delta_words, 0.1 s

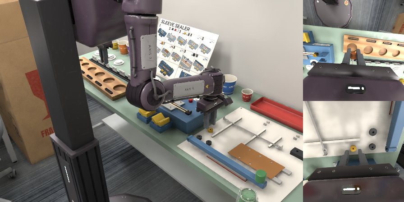R 192 739 1014, 0 100 0, -77 0 -64, 29. L -256 589 1349, 0 100 -1, -64 0 77, 17. Base. Camera 779, -3 52 85, 100 6 0

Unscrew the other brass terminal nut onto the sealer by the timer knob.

R left 4 up 25 away 1 L right 0 tipaway 0 close 17 B500500500
